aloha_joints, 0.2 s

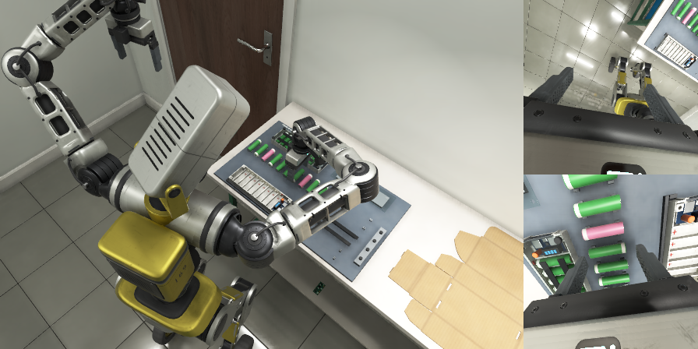R joints 100 36 -113 92 -82 73 157, 479 -172 57, -1 0 -100, -97 23 1, 76. L joints 163 44 -126 85 -44 115 -145, 344 283 448, 0 0 -100, 0 -100 0, 110. Torso joints 378. Base. Camera -281 -384 1076, 54 25 -80, 44 -90 2
[2.841, 0.774, -2.193, 1.492, -0.768, 2.007, -2.524, 1.00, 1.747, 0.624, -1.971, 1.603, -1.424, 1.278, 2.731, 0.69, 0.378, 0.000, 0.000, 0.000]

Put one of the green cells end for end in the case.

[2.841, 0.774, -2.192, 1.491, -0.768, 2.008, -2.524, 1.00, 1.723, 0.613, -1.978, 1.581, -1.445, 1.248, 2.773, 0.69, 0.378, 0.000, 0.000, 0.000]
